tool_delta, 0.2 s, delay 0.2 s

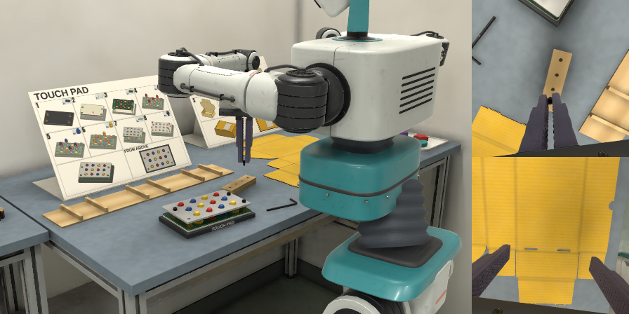R 261 404 1557, 0 100 0, 61 0 -79, 126. L 23 447 1398, 0 100 0, -98 0 18, 8. Base. Camera 1354, 0 30 95, 100 0 0

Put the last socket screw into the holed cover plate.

R500500500 L545509499500501470497 B500500500
